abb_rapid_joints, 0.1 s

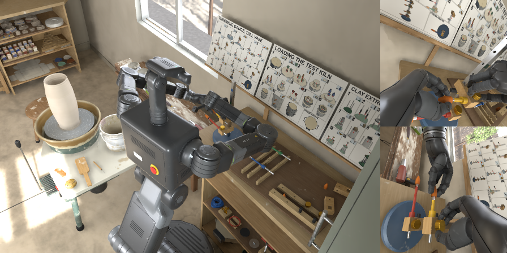R joints 77 12 -83 105 35 -87 36, 467 52 193, 32 -33 -89, 71 70 -1, 18, tips 15 31 124, 23 65 125, 6 63 125, -10 42 56, -22 42 51. L joints 74 56 -102 88 1 30 145, 491 142 162, -23 -90 -36, -97 25 0, 8, tips 16 -35 125, 23 -59 126, 6 -57 126, -10 -43 56, -22 -41 51. Torso joints 380. Base. Camera -613 -739 1315, 54 51 -67, 69 -72 0
T_ROB_R: MoveAbsJ [76.9,11.7,-83.0,104.8,35.1,-87.1,36.0], vmax, fine, tool0;
T_ROB_R: g_MoveTo 18.2;
T_ROB_R: Set_thumb [14.9,30.7,124.1];
T_ROB_R: Set_index [23.3,65.3,125.4];
T_ROB_R: Set_middle [6.2,62.6,125.1];
T_ROB_R: Set_ring [-9.7,42.3,56.0];
T_ROB_R: Set_little [-21.8,41.7,51.2];
T_ROB_L: MoveAbsJ [73.7,56.4,-101.5,88.2,1.1,29.7,145.2], vmax, fine, tool0;
T_ROB_L: g_MoveTo 8.1;
T_ROB_L: Set_thumb [15.6,-35.0,124.6];
T_ROB_L: Set_index [23.4,-59.1,125.7];
T_ROB_L: Set_middle [6.0,-57.1,126.0];
T_ROB_L: Set_ring [-9.9,-42.6,56.0];
T_ROB_L: Set_little [-21.8,-41.2,51.2];
Set_torso [380.4];
Set_base [0.0,0.0,0.0];

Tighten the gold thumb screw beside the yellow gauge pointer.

T_ROB_R: MoveAbsJ [76.9,16.1,-82.6,107.0,38.7,-77.5,25.6], vmax, fine, tool0;
T_ROB_R: g_MoveTo 18.0;
T_ROB_R: Set_thumb [14.9,29.7,124.1];
T_ROB_R: Set_index [23.3,66.3,125.4];
T_ROB_R: Set_middle [6.2,63.6,125.0];
T_ROB_R: Set_ring [-9.8,41.3,56.0];
T_ROB_R: Set_little [-21.3,41.4,51.6];
T_ROB_L: MoveAbsJ [73.7,56.4,-101.5,88.2,1.1,29.6,145.2], vmax, fine, tool0;
T_ROB_L: g_MoveTo 0.0;
T_ROB_L: Set_thumb [15.8,-44.3,122.1];
T_ROB_L: Set_index [22.5,-54.8,124.0];
T_ROB_L: Set_middle [5.9,-52.1,123.9];
T_ROB_L: Set_ring [-10.2,-42.9,56.4];
T_ROB_L: Set_little [-21.4,-41.2,51.4];
Set_base [-0.2,-0.1,0.0];
